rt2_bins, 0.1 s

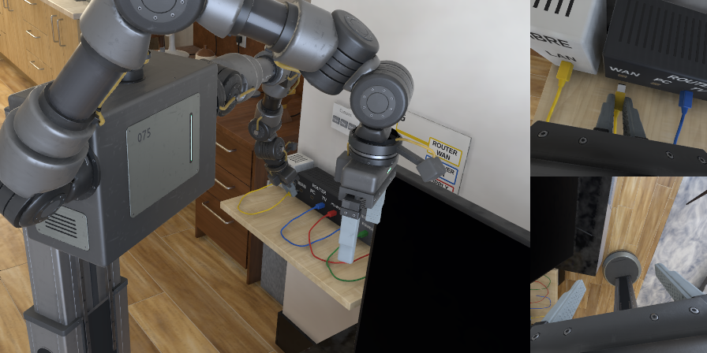R 521 -76 1331, 0 0 -100, 0 -100 0, 110. L 49 807 851, 21 45 -87, 90 -43 0, 14. Base. Camera 700 -788 1781, -38 81 -46, 89 45 6

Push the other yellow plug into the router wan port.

0 128 128 128 128 128 128 0 129 128 128 128 128 128 255 128 128 128
